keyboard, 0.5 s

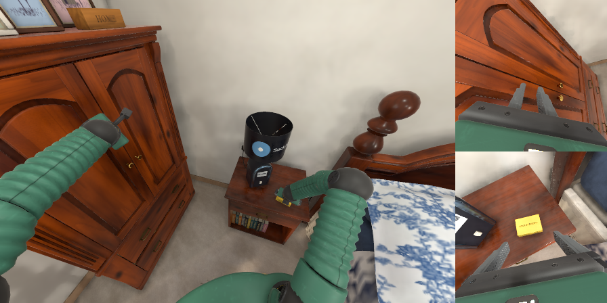R 359 835 493, 26 87 41, 84 0 -55, 110. L -441 338 494, -50 46 73, 48 85 -21, 29. Base. Camera 991, 0 67 74, 100 0 0

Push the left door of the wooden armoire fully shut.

L> d40 r3 s34 z71
